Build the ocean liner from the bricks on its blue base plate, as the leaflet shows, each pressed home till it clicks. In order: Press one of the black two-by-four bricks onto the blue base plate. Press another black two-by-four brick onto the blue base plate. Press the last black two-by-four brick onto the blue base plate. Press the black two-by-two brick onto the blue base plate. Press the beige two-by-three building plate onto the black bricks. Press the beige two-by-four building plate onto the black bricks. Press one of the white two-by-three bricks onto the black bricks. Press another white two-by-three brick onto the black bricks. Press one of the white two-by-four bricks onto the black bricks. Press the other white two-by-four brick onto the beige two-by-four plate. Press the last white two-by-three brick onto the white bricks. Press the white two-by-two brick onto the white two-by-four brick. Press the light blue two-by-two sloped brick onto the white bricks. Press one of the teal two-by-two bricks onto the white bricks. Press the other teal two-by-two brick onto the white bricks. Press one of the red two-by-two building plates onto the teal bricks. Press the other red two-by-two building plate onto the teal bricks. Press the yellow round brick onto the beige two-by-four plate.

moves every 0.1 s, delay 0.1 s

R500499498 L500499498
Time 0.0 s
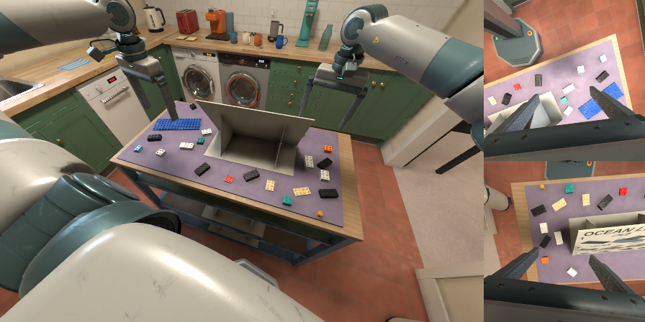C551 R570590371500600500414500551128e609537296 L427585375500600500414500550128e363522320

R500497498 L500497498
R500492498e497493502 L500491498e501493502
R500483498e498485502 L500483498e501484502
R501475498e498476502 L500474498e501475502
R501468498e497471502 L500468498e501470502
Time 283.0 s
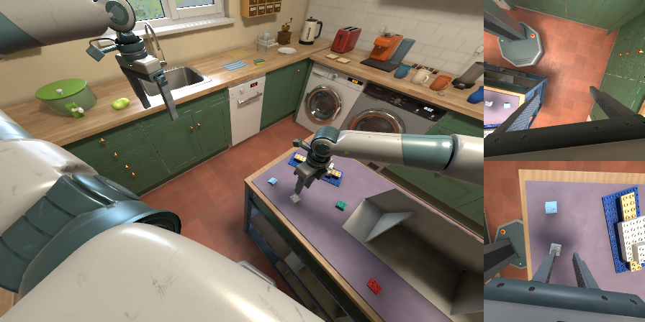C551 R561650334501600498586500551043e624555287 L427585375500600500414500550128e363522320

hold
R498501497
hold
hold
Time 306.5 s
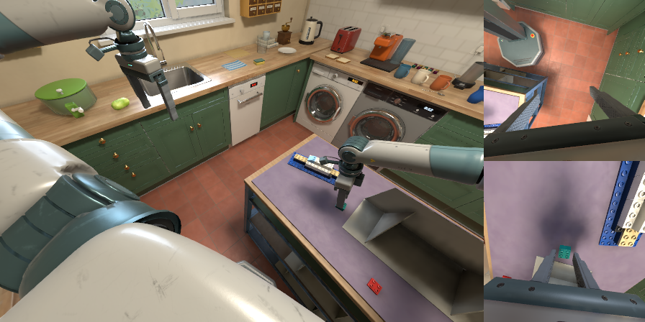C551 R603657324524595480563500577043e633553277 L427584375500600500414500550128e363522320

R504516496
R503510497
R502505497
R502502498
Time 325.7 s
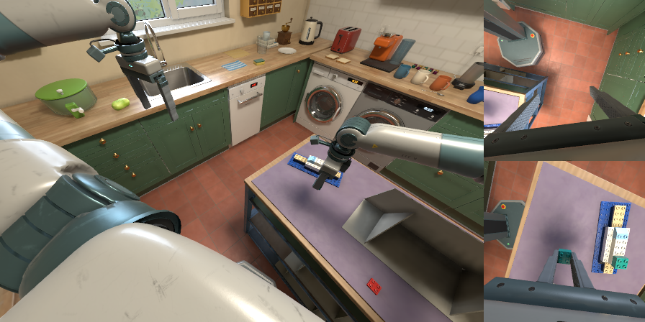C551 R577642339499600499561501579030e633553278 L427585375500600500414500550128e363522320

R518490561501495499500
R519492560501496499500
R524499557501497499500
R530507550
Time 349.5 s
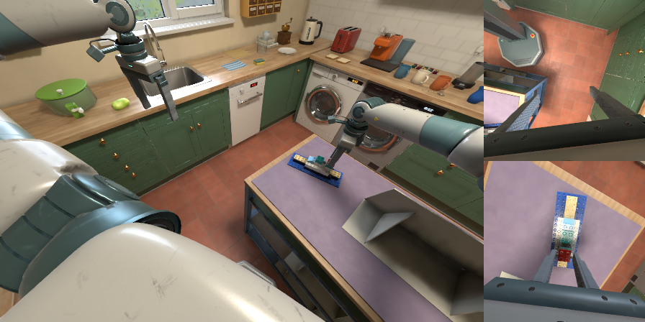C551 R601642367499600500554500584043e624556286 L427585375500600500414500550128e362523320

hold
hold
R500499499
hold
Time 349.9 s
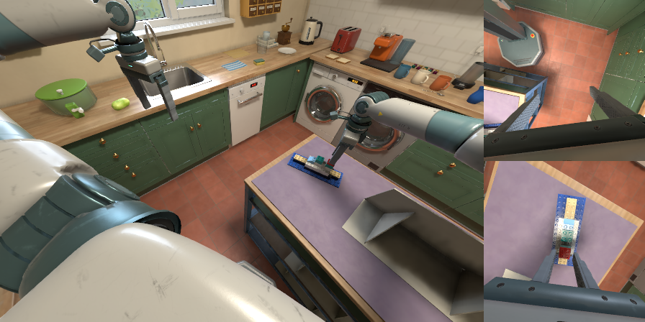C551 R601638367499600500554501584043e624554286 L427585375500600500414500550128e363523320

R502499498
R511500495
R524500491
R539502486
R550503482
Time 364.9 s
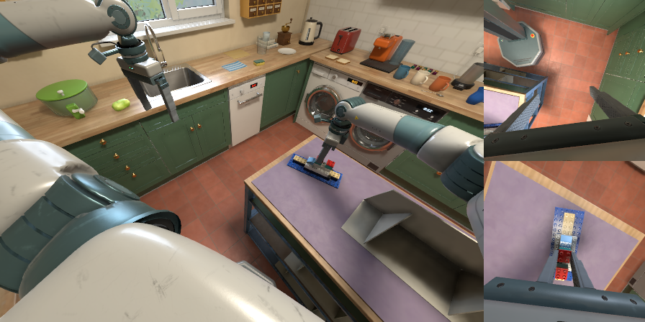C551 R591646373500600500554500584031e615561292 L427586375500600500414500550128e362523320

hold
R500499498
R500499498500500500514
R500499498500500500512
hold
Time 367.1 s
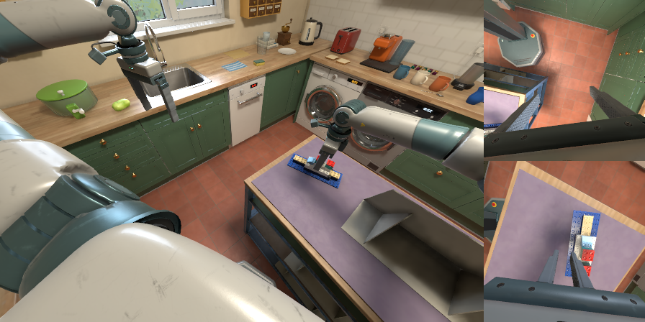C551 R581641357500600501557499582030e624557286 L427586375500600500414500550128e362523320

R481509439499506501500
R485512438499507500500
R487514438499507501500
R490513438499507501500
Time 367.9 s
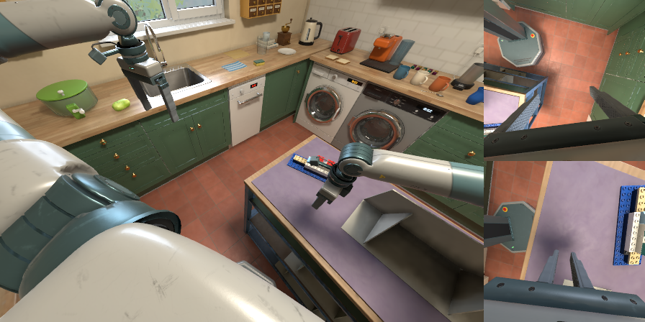C551 R573649316500600501569500573030e640561269 L427586375500600500414500550128e362523320

R518512438499506500500
R521510440499505500500
R524507442499504500500
R529505445e525500443
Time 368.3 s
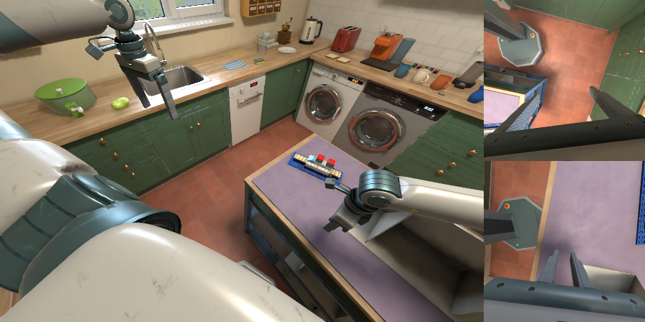C551 R579650296500600500573500568030e648561255 L427584376500600500414500550128e363522320

R534503447
R538501450500501500500
R539502451
R540501451e515492426
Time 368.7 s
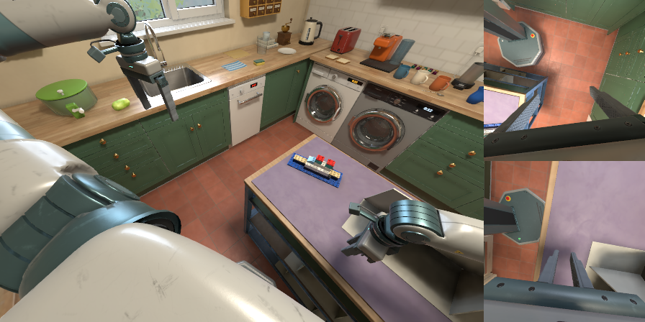C551 R591653279500600500575500567030e657563234 L427585376500600500414500550128e362523320

R540501451
R540500451
R540500451
R539501451
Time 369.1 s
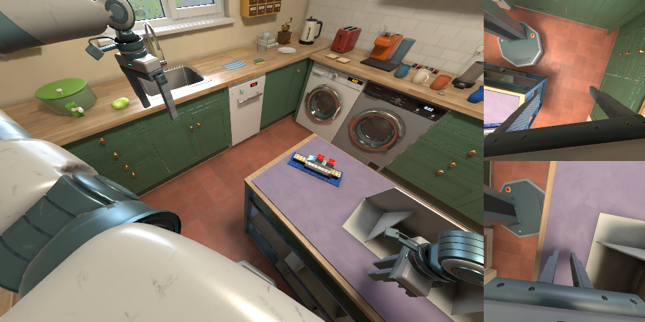C551 R605652263500600500575500566030e661559208 L427584376500600500414500550128e362522320

R539502450e489491422
R537502449
R536501449
R533500447
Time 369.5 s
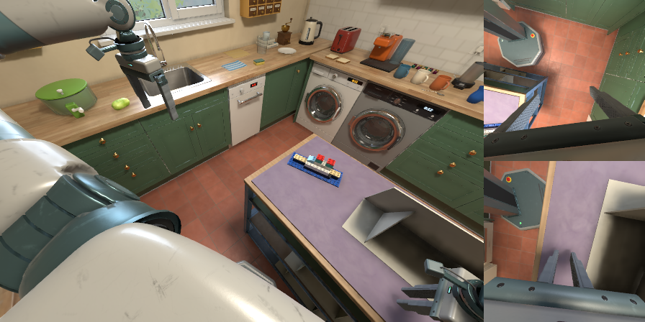C551 R618653246500600500575500566030e658557180 L427584376500600500414500550128e362522321

R531499445
R530498444
R530498444
R529498444e457496438
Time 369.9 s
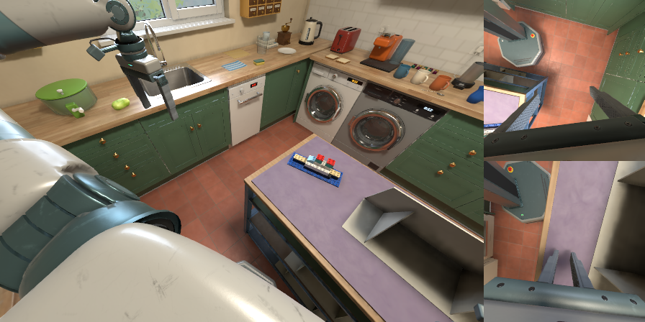C551 R629653228500600500575500566030e648555154 L427584376500600500414500550128e363522321

R529499444
R530499443
R530499442
R529499442e459493461
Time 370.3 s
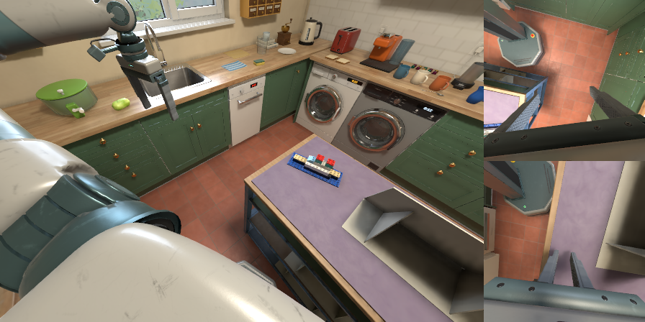C551 R639653210500600500575500566030e633553133 L427585376500600500414500550128e363523321

R528500443
R526502442e464495472
R526502444
R522503452
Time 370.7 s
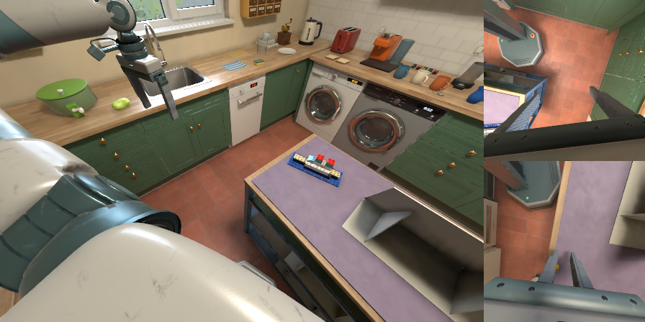C551 R649653190499600500575500566030e619551121 L427584376500600500414500550128e363522321

R516502464e483497489
R509501480
R504500491
hold
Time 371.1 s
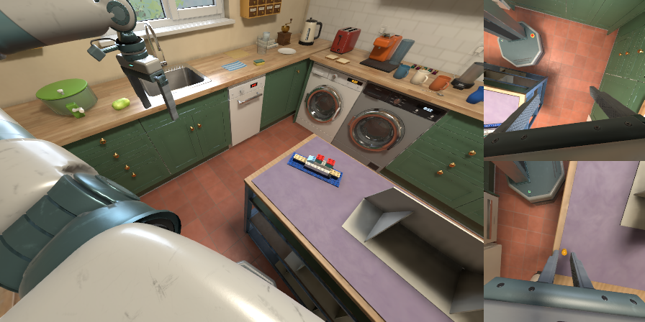C551 R654654179500600500575500566030e612549116 L427584376500600500414500550128e363522322

hold
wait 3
R499500500
R498500501
hold
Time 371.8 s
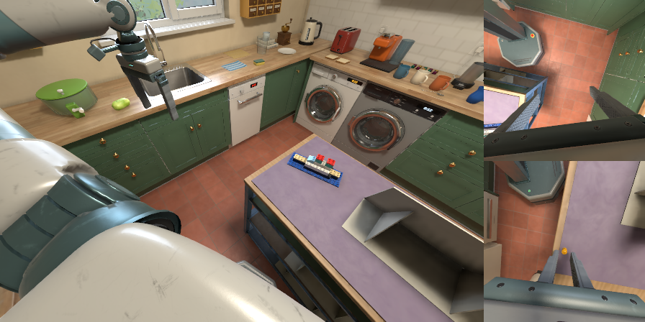C551 R654654179500600500575500566030e612549116 L427584376500600500414500550128e363522321

hold
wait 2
R500503498
R501508498
R501513498
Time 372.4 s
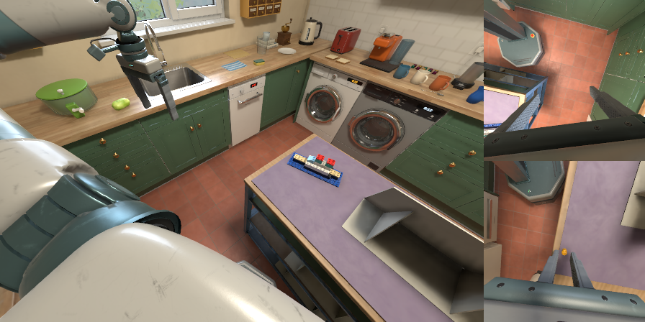C551 R654654179500600500575500566030e612549116 L427584376500600500414500550128e363522321

R501515499
R500515499
R500512499
R499508499
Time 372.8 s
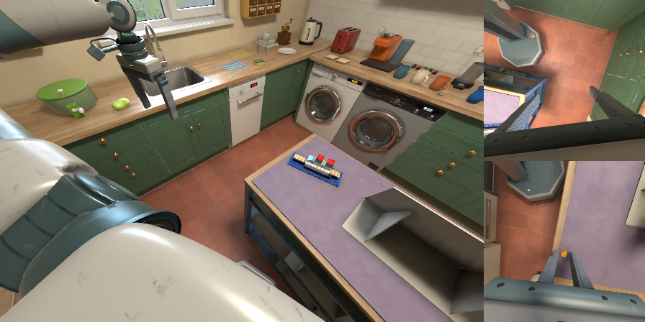C551 R655659179500600500575500566030e614550117 L427584376500600500414500550128e363522321

R499504499
R499502499e500504500
hold
hold
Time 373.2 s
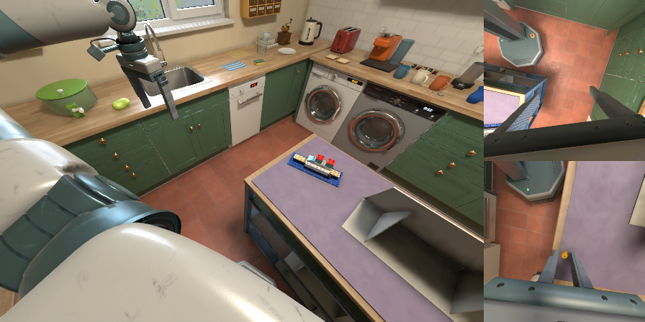C551 R654661179500600500575500566030e615550118 L427584376500600500414500550128e363522321

hold
R499501500
R499503500
R499504500
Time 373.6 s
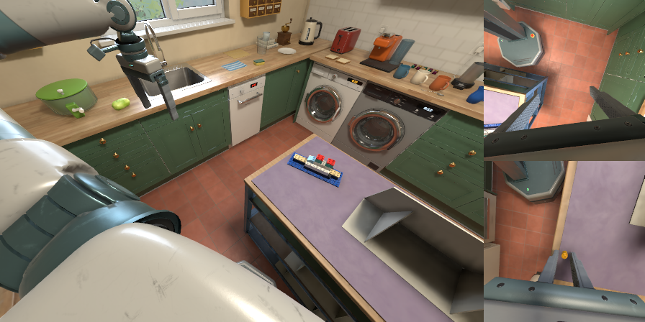C551 R654662179500600500575500566030e615551118 L427584376500600500414500550128e363522321

R500503500
hold
hold
hold
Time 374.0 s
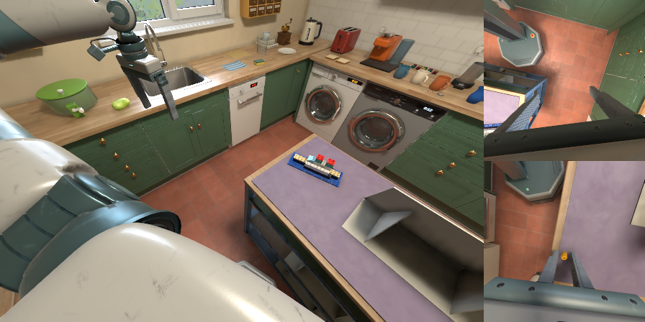C551 R654663179500600500575500566030e615551118 L427584376500600500414500550128e363522321

R499500499500500500470
hold
hold
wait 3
R500488499
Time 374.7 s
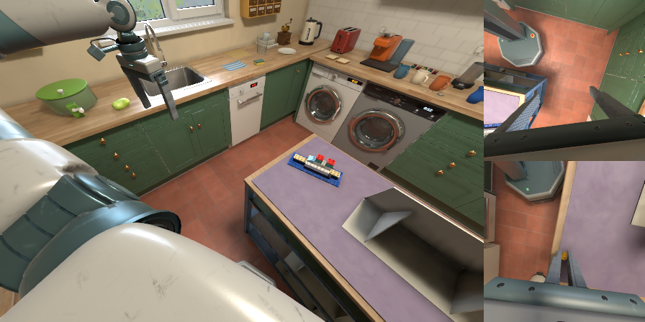C551 R654663179500600500575500566014e615551118 L427584376500600500414500550128e363522321

R499478502
R493473518e500497500
R484478535
R478484549
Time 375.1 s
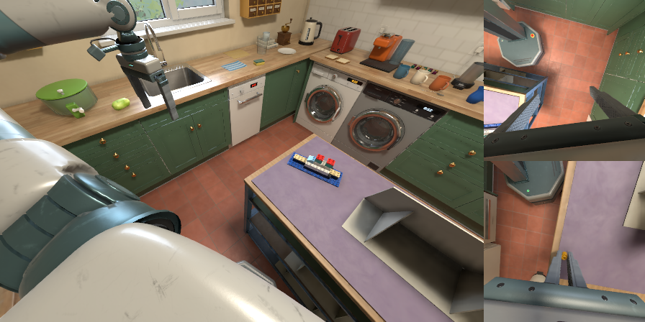C551 R653657182500600500575500566014e614550117 L427584376500600500414500550128e363522322

R474488555e530507522
R472492557
R470495557
R469498556
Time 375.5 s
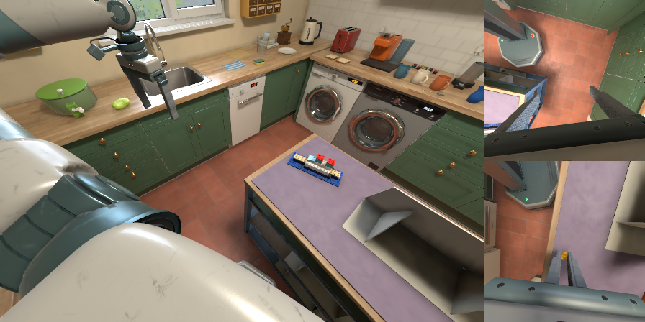C551 R645652200500600500575500566014e623551124 L427584376500600500414500550128e363522321

R467500556
R466500557
R466499558
R467498558
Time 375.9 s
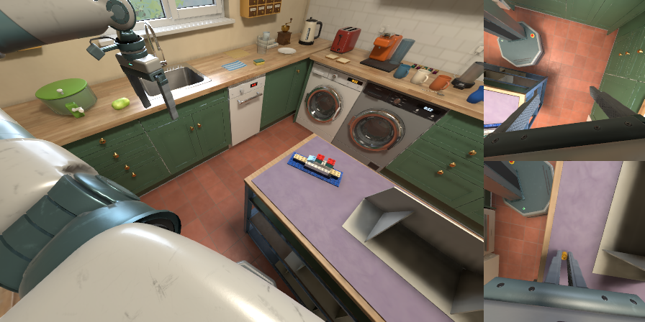C551 R634652220500600500575500566014e638553139 L427584376500600500414500550128e363522321

R468498558
R467499557e538504578
R466500556
R464499554
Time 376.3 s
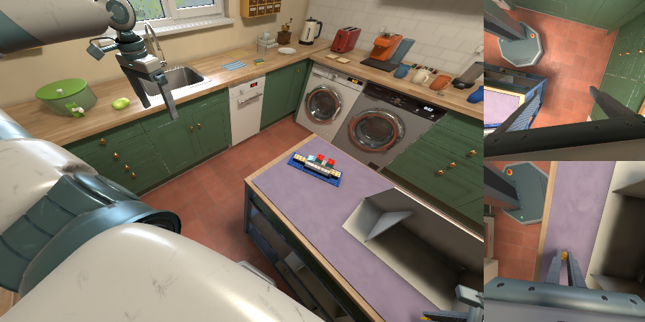C551 R623652240500600500575500566014e652556163 L427584376500600500414500550128e363522321

R461499552e521504586
R459498550501501501500
R458498549
R457497549
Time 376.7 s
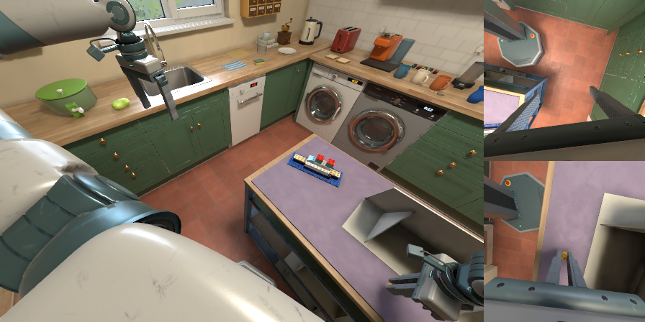C551 R610652257500600500575500566014e660557192 L427584376500600500414500550128e362522321

R457498549500501500500e496507588
R458498551
R458499551
R458498550501501500500e481506577
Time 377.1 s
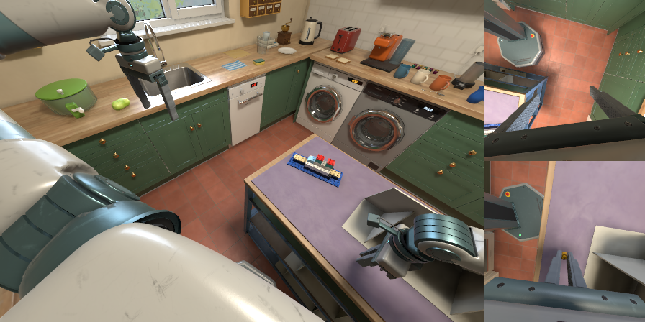C551 R595652275500600499576500565014e660560221 L427584376500600500414500550128e362522320

R459497549501502501500
R462496551501504501500
R465496553501508501500
R469495556501512500500e471502557
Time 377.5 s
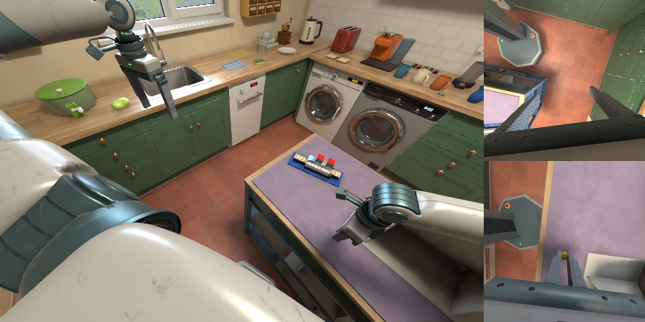C551 R581651292500600499578501563014e653561247 L427584376500600500414500550128e363522320

R473495558501516500500
R475494559501519500500
R475495559501520500500
R477494558501520500500
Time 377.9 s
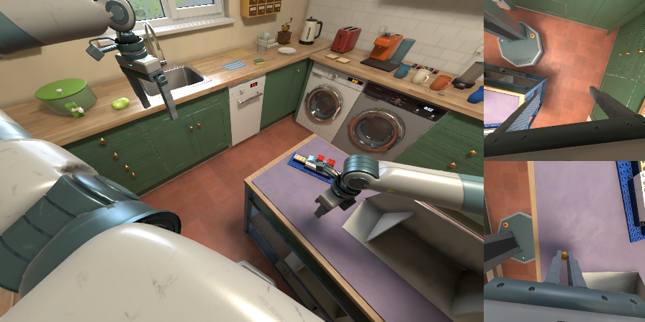C551 R572650312500600499588501547014e642563265 L427584375500600500414500550128e363522320

R479494557501520500500
R484494553501521500500e469500534
R489495550501522500500
R493496548501523500500
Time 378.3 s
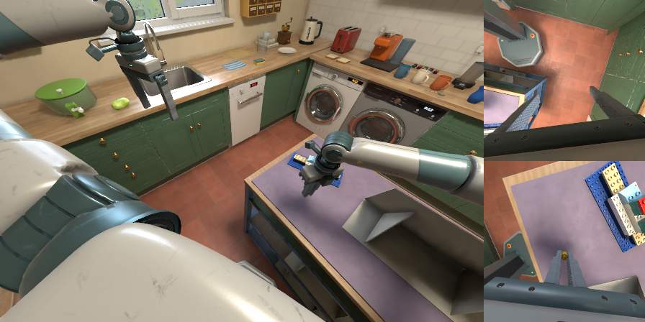C551 R565648331500600499597501524014e631564278 L427585375500600500414500550128e363522320

R494497548501523500500
R494497548501523500500
R494497548501523500500
R497497547501523499500
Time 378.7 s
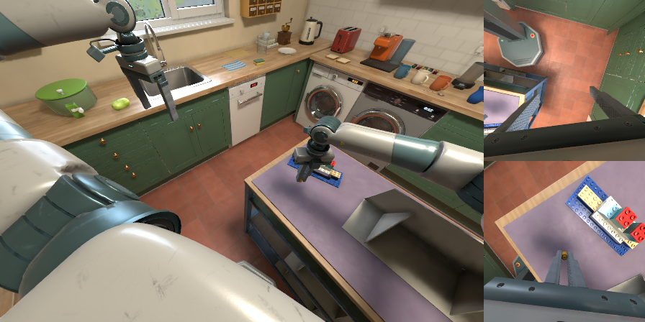C551 R562648348499600499600501497014e622565287 L427585375500600500414500550128e363523320

R501497546502523499500
R506497545501524499500
R510496544501524500500
R513495545501524500500
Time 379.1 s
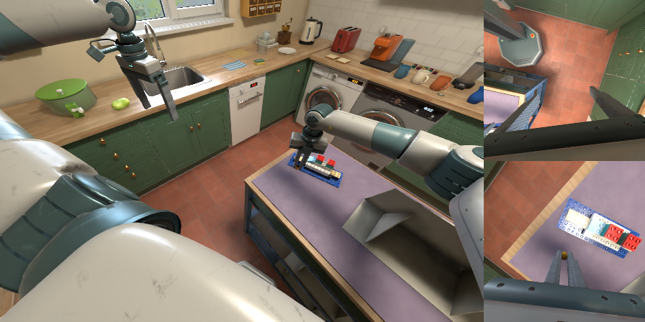C551 R563647364500600499595500469014e612565294 L427585375500600500414500550128e363523320

R516496545502522499500
R522500544502516499500
R528505543501510499500
R526511533
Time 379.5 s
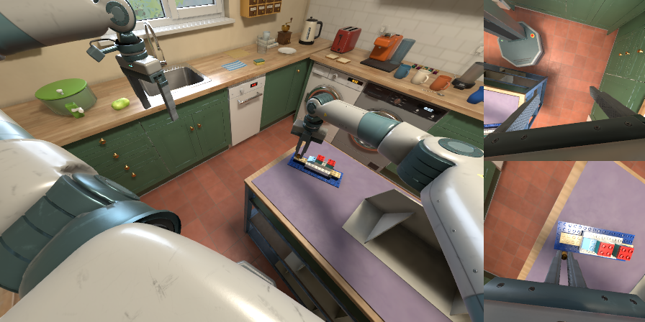C551 R568646380499600499585500448014e601566301 L427585375500600500414500550128e363523320

R518517520
R509515508
R504510501
hold
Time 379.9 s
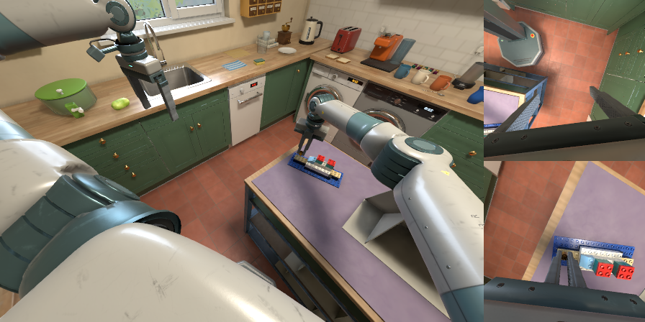C551 R574652387500600499584500445014e590569304 L427585375500600500414500550128e363522319

hold
hold
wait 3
R501498497
R501497496
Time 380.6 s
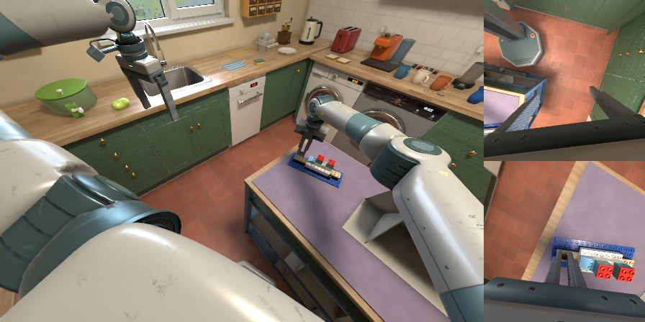C551 R574652388500600500584500446014e589569305 L427585375500600500414500550128e363523320

hold
R500498497
R500499498
hold
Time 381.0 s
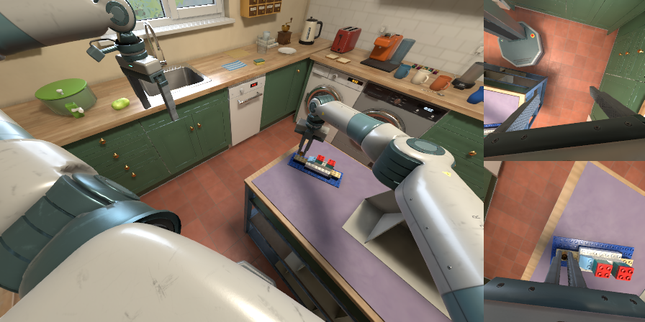C551 R574652387500600500584500446014e590569304 L427585375500600500414500550128e363523320

hold
R500500497
R499500496
R499502496
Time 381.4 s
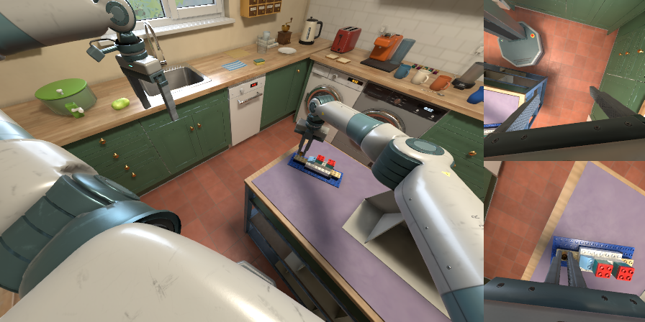C551 R574652387500600500584500446014e590569304 L427585375500600500414500550128e363523320

hold
R500501497
hold
hold
R500499498
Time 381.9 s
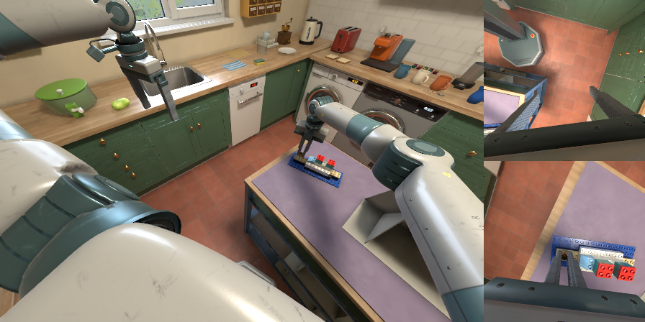C551 R574653387500600500584500446014e591570304 L427585375500600500414500550128e363523320

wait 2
R501500499
R502501499
R501502499
R500502498
hold
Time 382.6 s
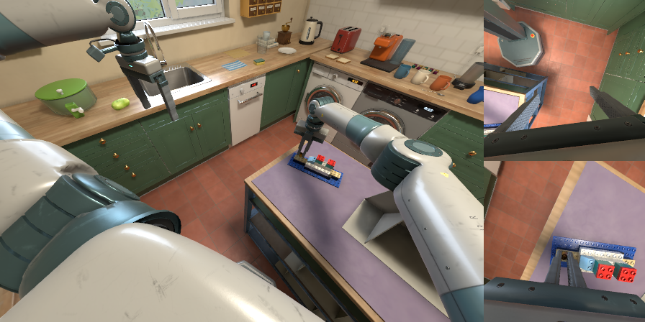C551 R574654387500600500584500446014e590570304 L427585375500600500414500550128e363523320

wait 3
R501498498
hold
R501498497
R501499497
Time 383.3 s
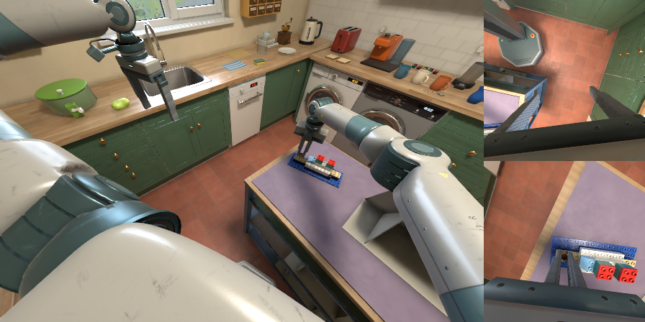C551 R574654387500600500584500446014e590570304 L427585375500600500414500550128e363523320

R501500497
hold
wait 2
R499498498
R499498499
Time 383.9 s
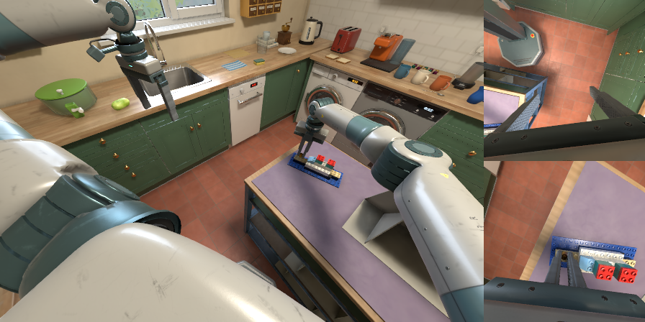C551 R574654387500600500584500446014e590571304 L427585375500600500414500550128e363523320

hold
hold
R500499498
R500500498
hold
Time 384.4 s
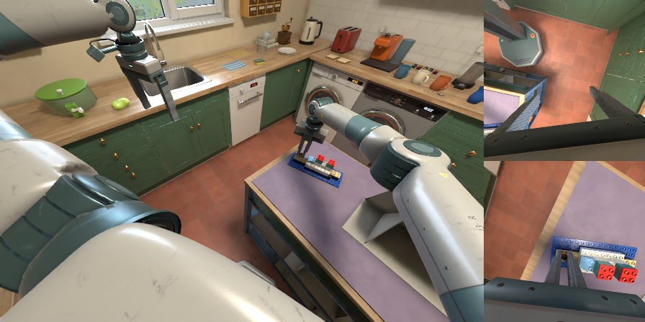C551 R574654387500600500584500446014e590570304 L427585375500600500414500550128e363523320

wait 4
R501501497
R501502497
R501504497
R501506497
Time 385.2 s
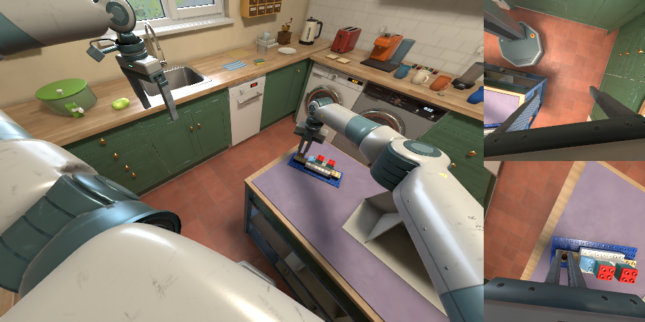C551 R574654387500600500584500446014e590571304 L427585375500600500414500550128e363523320

R501508497
R501509497
hold
hold
